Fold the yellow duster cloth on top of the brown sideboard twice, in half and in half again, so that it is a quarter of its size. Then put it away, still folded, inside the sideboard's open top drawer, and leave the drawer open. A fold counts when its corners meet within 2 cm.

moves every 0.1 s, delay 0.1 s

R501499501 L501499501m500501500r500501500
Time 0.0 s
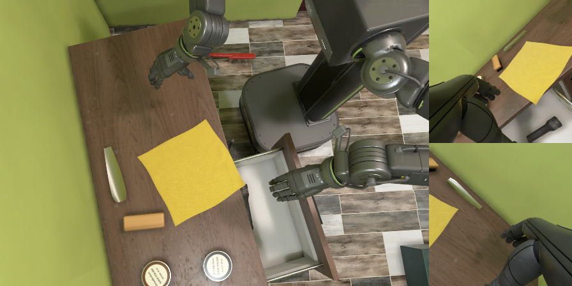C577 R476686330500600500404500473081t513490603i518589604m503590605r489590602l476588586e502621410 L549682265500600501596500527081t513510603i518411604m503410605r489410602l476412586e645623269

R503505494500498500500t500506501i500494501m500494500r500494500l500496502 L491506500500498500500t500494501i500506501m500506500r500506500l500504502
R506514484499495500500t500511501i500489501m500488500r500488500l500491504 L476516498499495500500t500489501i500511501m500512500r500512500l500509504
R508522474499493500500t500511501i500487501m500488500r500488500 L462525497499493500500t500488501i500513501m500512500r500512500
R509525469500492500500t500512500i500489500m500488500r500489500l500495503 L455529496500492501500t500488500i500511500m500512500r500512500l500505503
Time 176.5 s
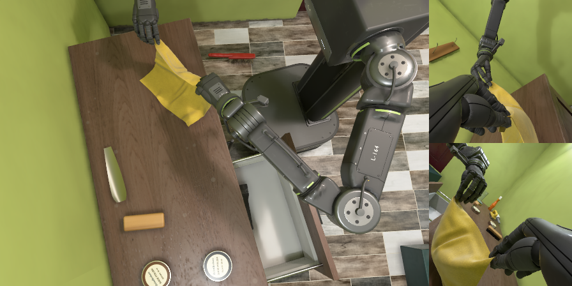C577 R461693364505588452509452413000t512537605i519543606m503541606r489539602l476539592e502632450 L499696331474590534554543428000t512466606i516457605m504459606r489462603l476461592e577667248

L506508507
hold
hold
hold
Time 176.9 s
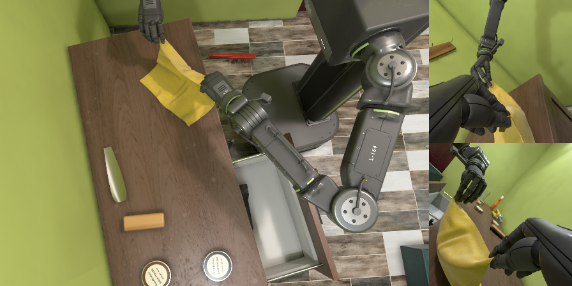C577 R463697366505588452509452413000t512537605i519543606m503541606r489539602l476539592e503634453 L501699333474590534554543428000t512466606i516457605m504459606r489462603l476461592e577669248

hold
hold
R509501508500501500500 L503500502501500500500
R515503515500502500500 L504501503
R520505520500503500500 L506503505
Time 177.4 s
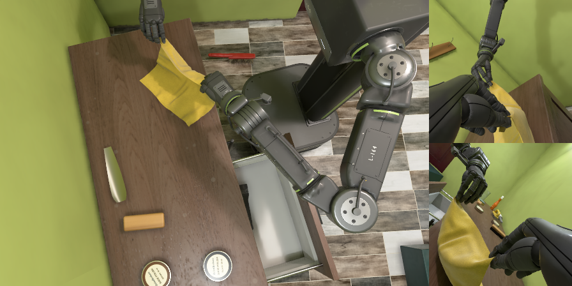C577 R465697368505588452508452413000t512537605i519543606m503541606r489539602l476539592e503634454 L501699333474590535554544428000t512466606i516457605m504459606r489462603l476461592e577669248

R521506521500504500500 L506503506
R520508519500504500500 L507504507
R518510517500504500500 L507505507
R517512515500504500500 L507506507
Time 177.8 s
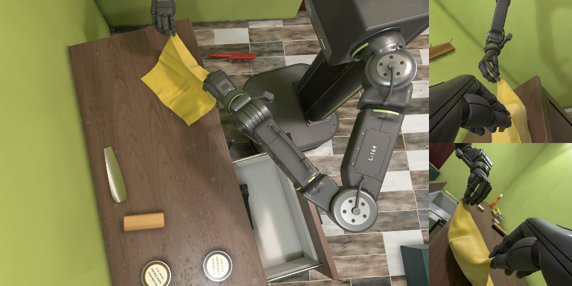C577 R471699375502588452504452412000t512537605i519543606m503541606r489539602l476539592e508635463 L503701335474590535554544428000t512466606i516457605m504459606r489462603l476461592e577669248

R516512513500504500500 L507506507
R512508509 L506504505
R507504505
hold
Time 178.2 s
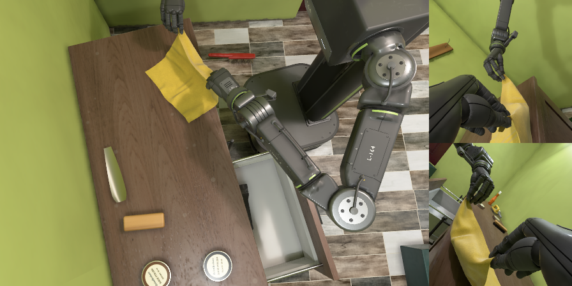C577 R476703379500588452500452412000t512537605i519543606m503541606r489539602l476539592e512638470 L505703337474590535554544428000t512466606i516457605m504459606r489462603l476461592e577671249

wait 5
L501500500
hold
hold
R493500491500499500500 L498501494
R485501482500497500500 L494503489
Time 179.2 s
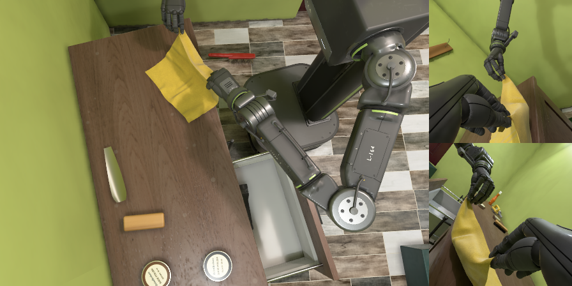C577 R476704379500588452501452412000t512537605i519543606m503541606r489539602l476539592e512638470 L505703337474590535554544428000t512466606i516457605m504459606r489462603l476461592e577671249

R479502475500496499500 L490506484
R476504474500496500500 L487509482
R476507476500496500500e478505463 L484511482e497499501
R476511478500496500500 L481513482
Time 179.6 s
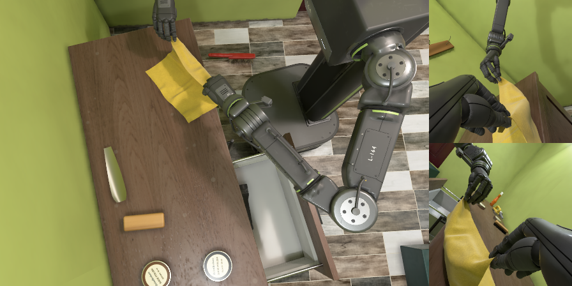C577 R468705371503588452505452412000t512537605i519543606m503541606r489539602l476539592e504639458 L501705332474590535554544428000t512466606i516457605m504459606r489462603l476461592e578671248

R477514479500497501500 L479515482
R477517481500498501500 L479517483
R480519483 L482518484
R483519485 L484518486
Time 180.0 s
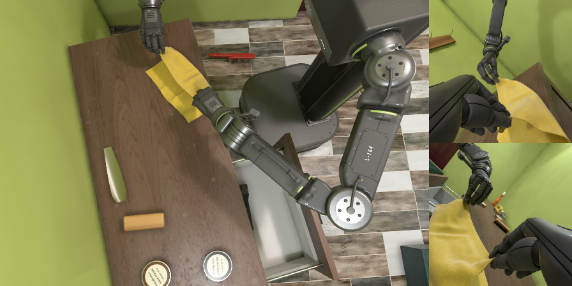C577 R460710363505588453508452412000t512537605i519543606m503541606r489539602l476539592e498644446 L494711325474590535554544428000t512466606i516457605m504459606r489462603l476461592e576674250

R485520487 L486518487
R487520488 L487518489
R491514492 L492513493
hold
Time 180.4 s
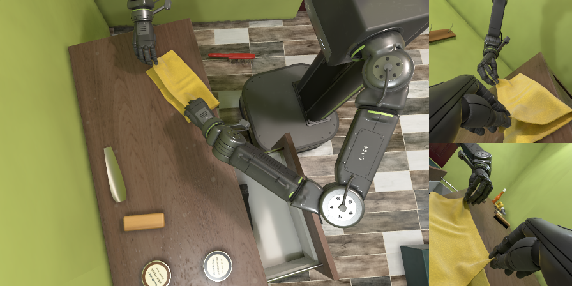C577 R454717358505588453508452413000t512537605i519543606m503541606r489539602l476539592e495651438 L488718321474590535554544428000t512466606i516457605m504459606r489462603l476461592e574678252

R500501500 L500501499
hold
hold
R499503500 L497502498
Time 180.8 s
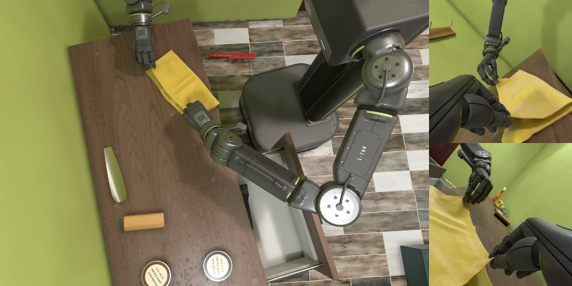C577 R454718358505588453508452413000t512537605i519543606m503541606r489539602l476539592e495651438 L488719320474590535554544428000t512466606i516457605m504459606r489462603l476461592e574678252

R497506498 L494505497499500500500
R496509497499499500500 L493508495
R495509496 L494509495
R496509496 L496509495
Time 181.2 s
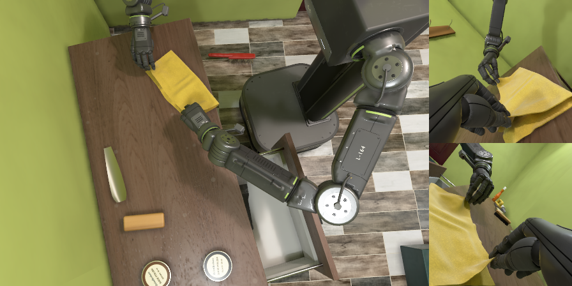C577 R452720357505588452508452413000t512537605i519543606m503541606r489539602l476539592e494653436 L486720319474590535554543428000t512466606i516457605m504459606r489462603l476461592e573679252

R496508496500500501500 L497508495
hold
R499502499 L500502499
hold
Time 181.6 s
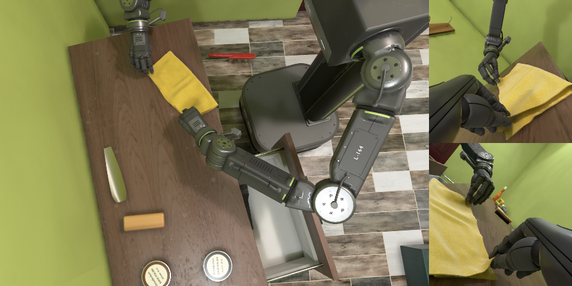C577 R451724356505588452509452413000t512537605i519543606m503541606r489539602l476539592e494657433 L484723317474590535554543428000t512466606i516457605m504459606r489462603l476461592e573681253

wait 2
R502500500 L501499499
R503499499 L502499498m500506497
Rt502513495i498493497m500497497r500503500l499504500 L503499497t502485495i501508497m500502498r500497500l499496500
R501497501t501507497i498495498m500498498r500502500l500503500 L503498498t501491497i501505498m500501498l500496500
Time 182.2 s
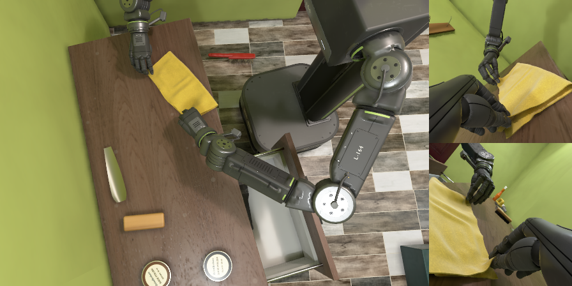C577 R451724355505588452509452413000t512537605i519543606m503541606r489539602l476539592e494657433 L484724317474590534554543428000t512466606i516457605m504459606r489462603l476461592e573681253

R500497503t501496499i499504500m500505499r500508500l500507500 L503497498t501502499i501496500m500494499r500492500l500490501
R499496505t501498499i499500499m501502499r500504500l500504500 L503496497t500498498i500499500m500499499r500498500l501498500
R499497506t502493499i499506499m501508499r500507500l500507500 L505497496t501501498i501492501m500494500r500494500l501497499
R498498508t501487499i499512498m501513499r500510500l501511500 L506498494t502507498i501487499m500491501r501493499l500493499
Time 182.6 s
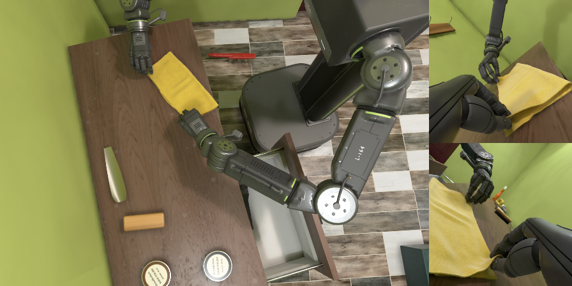C577 R450723356505588452509452413000t512534604i518545606m503545605r489545602l476546592e494656434 L485723315474590534554543428000t511468605i517458605m504456605r489456603l477454592e575681252

R497498510t501485499i499515498m500515499l500511500 L507498492t502512498i501481497m500488500r500488500l500488500
R496497513t500497501i500503501m500502501r500503500l500503500 L508496490t500502500i500496498m499500500r500499500l500498500
R495491515t500497501i500502501m499502501r500505500l500505500 L510491488t499502501i500498500m500499500r500497500l500497500
R495484517t500496501i500503501m500503501r500508500l501507500 L512485487t499505501i500497501m500494500r500493500l500493500
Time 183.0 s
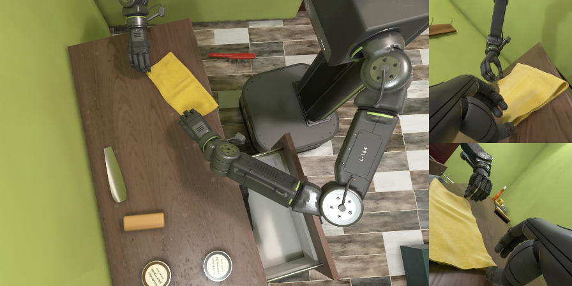C577 R449723359505588452509452413023t513522604i517558604m504557604r489553602l476556592e494656435 L487722313474590534554543428018t513476603i518443604m503447605r489447602l477446592e577680251

R495476516i500505500m500505500 L512476487t500508501i500494501m500491500e512485492
R495471514l500504500 L510472489t500506500m500493500r500493500l500493500e509484493
R497478509 L506478493e504488496
R499488505 L503489497
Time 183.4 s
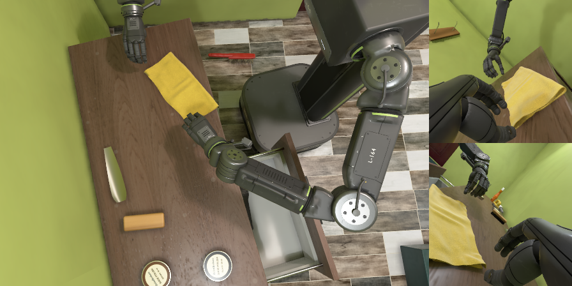C577 R447715365505588452509452413029t513518605i517560605m504560605r489561602l477562592e495651439 L491715308474590534554543428028t512481605i518440606m503440605r489440602l477439592e582676249

hold
hold
hold
L501501510496499496500t500502500i500498500m500498500r500498500l500498500
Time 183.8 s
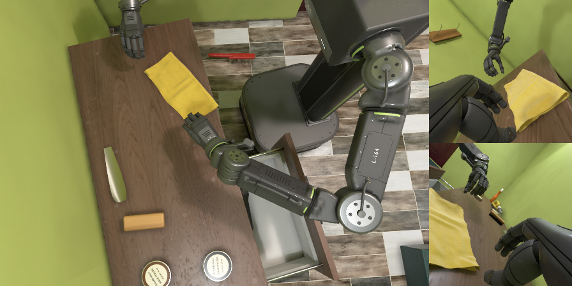C577 R447713366505588452509452413030t513518605i517561605m504560605r489561602l477563592e495650440 L492713307474590534554543428030t512481604i518440606m503439605r489439602l476437592e583674248

L501504519491498493500t500508500i500493500m500493500r500493500l500493500
L501506524488498490500t500510500i500490500m500490500r500490500l501492500
L501507524487498490500
L500509522487498490500r500496500l500496500
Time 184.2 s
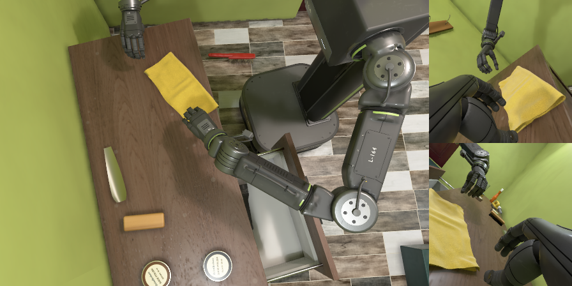C577 R447713366505588452509452413030t513518605i517561605m504560605r489561602l477563592e495650440 L492715313482595525559531425045t512489604i518432606m503431605r489431602l477430592e576671249

L500510520487498490500m500499500
L500512518486498489500
L499513517486499489500
L499514515486499490500
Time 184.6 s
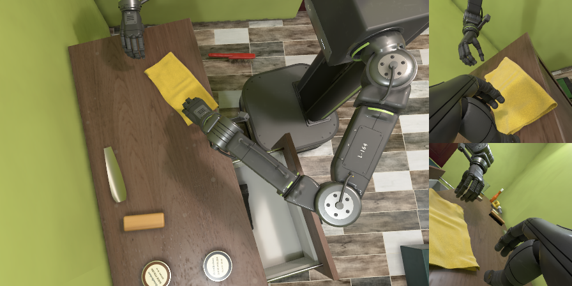C577 R447713366505588452509452413030t513518605i517561605m504560605r489561602l477563592e495650440 L492718319493599511563513423050t512492604i518429606m503429605r489429602l477427592e568670252

L499515513487500490500e471496515
L500510509
L501505504496500497500
L501501501
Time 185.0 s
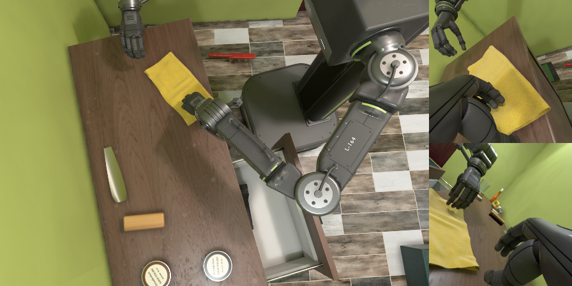C577 R446713366505588452509452413030t513518605i517561605m504560605r489561602l477563592e495650440 L492724323505600495563493423050t512492604i518429606m503429605r489429602l477427592e558669257

hold
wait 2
L501500500
L501501500
L501502500
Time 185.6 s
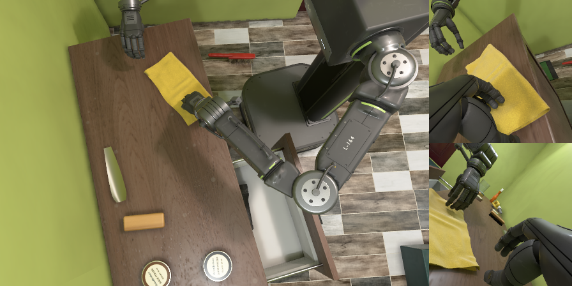C577 R447713366505588452509452413030t513518605i517561605m504560605r489561602l477563592e495650440 L492724323505600494564493423050t512492604i518429606m503429605r489429602l477427592e558669257

L501502500
hold
hold
hold
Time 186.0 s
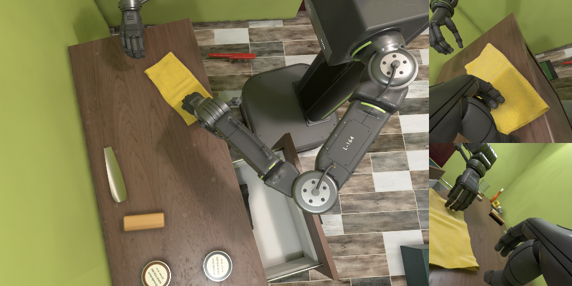C577 R447713366505588452509452413030t513518605i517561605m504560605r489561602l477563592e495650440 L492725323505600494563493423050t512492604i518429606m503429605r489429602l477427592e558669257

hold
L501500500
L501501500
L501502500
L501502501
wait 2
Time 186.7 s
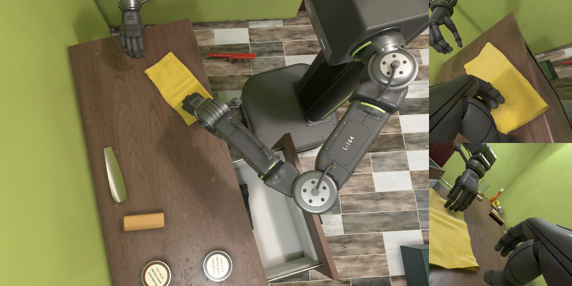C577 R447713366505588452509452413030t513518605i517561605m504560605r489561602l477563592e495650440 L492726323505600494563493423050t512492604i518429606m503429605r489429602l477427592e558670257

L502500500i500500499
hold
L501500500
hold
hold
L501501500
hold
hold
L501501500
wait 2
L504501500500499499500
L508501501500497499500i500500501
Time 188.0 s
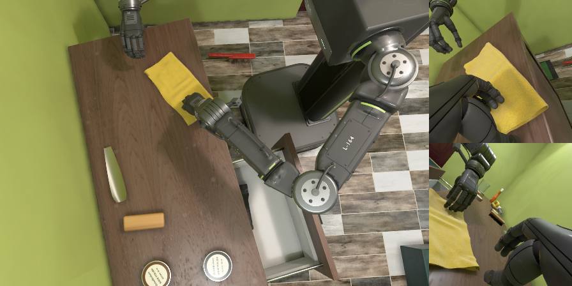C577 R447713366505588452509452413030t513518605i517561605m504560605r489561602l477563592e495650440 L492726323505600495564493423050t512492604i518430605m503430605r489429602l477427592e558670257

L513501502500494499500m501500500
L517501502499493500500i499500501
L518501502499492500500
L517501502500493500500i500501500
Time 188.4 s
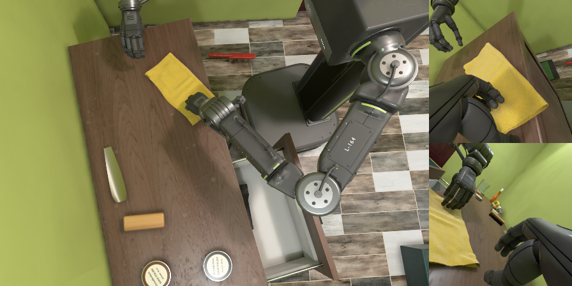C577 R447713366505588452509452413030t513518605i517561605m504560605r489561602l477563592e495650440 L496726323505600495569493428051t512492604i517428606m504429605r489429602l477427592e561670255

L513502502500494499500
Lm499500500
L504501501
Li501502499
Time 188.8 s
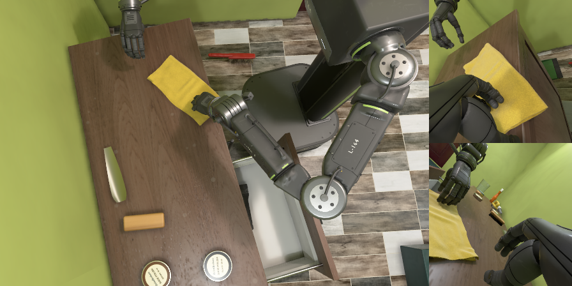C577 R447713366505588452509452413030t513518605i517561605m504560605r489561602l477563592e495650440 L499726324505600496573493432051t512492604i517428606m504429605r489429602l477427592e563670254

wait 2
Li500501500
hold
L504501499500497500500
L507501498500494500500i500500501
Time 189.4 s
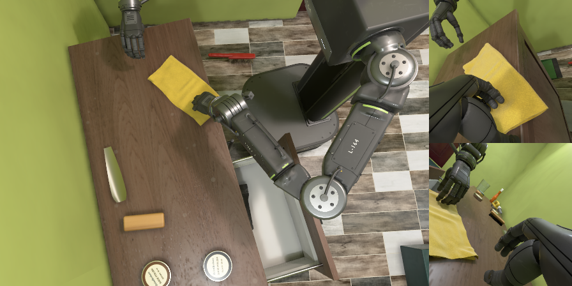C577 R447713366505588452509452413030t513518605i517561605m504560605r489561602l477563592e495650440 L500726324506600495573493432050t512492604i518430605m503429605r489429602l477427592e563670254

L510501496500491500500m501500501
L513501495499488499500
L514501495499486499500
L514502495500486499500
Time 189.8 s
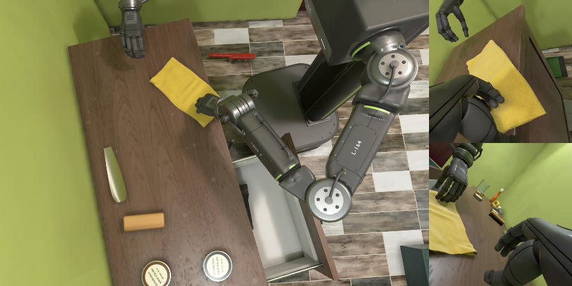C577 R447713366505588452509452413030t513518605i517561605m504560605r489561602l477563592e495650440 L504726323506600496582493443051t512492604i518429606m504428605r489429602l477427592e567671253

L514501495500486500500m500502500
L514501495500487499500
L512501496500488499500
L510501496500490499500
